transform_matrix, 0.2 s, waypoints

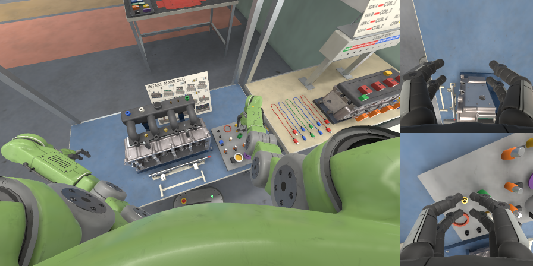R 525 -358 56, -5 4 -100, -99 16 6, 12, tips 18 -14 147, 18 14 147, -18 14 147, -18 -14 147. L 335 516 237, 0 0 -100, 98 18 0, 84, tips 18 50 146, 18 -50 147, -18 -50 147, -18 50 147. Base. Camera 96 -10 917, 45 -6 -89, -14 -99 0
right matrix: -0.157 -0.986 -0.055 0.525 -0.987 0.155 0.041 -0.358 -0.032 0.060 -0.998 0.056; gripper: 0.012; thumb: 0.018 -0.014 0.147; index: 0.018 0.014 0.147; middle: -0.018 0.014 0.147; ring: -0.018 -0.014 0.147
left matrix: -0.185 0.983 0.001 0.335 0.983 0.185 -0.005 0.516 -0.005 0.000 -1.000 0.237; gripper: 0.084; thumb: 0.018 0.050 0.146; index: 0.018 -0.050 0.147; middle: -0.018 -0.050 0.147; ring: -0.018 0.050 0.147
base: 0.000 0.000 0.000

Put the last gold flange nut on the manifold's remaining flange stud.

right matrix: -0.156 -0.987 -0.047 0.526 -0.987 0.155 0.034 -0.362 -0.026 0.052 -0.998 0.052
left matrix: -0.185 0.983 0.001 0.335 0.983 0.185 -0.005 0.517 -0.006 0.000 -1.000 0.237
